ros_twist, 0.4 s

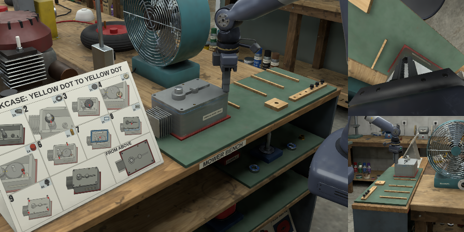R 506 2 125, -1 0 -100, -60 80 1, 12. Base. Camera -48 1046 653, 52 -71 -48, -81 -59 0

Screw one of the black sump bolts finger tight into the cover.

twist: {linear: {x: 0.000, y: 0.000, z: 0.000}, angular: {x: 0.00, y: 0.00, z: -0.01}}
gripper: {position: 0.027}
cmd_vel: {linear: {x: 0.000, y: 0.000}, angular: {z: 0.000}}
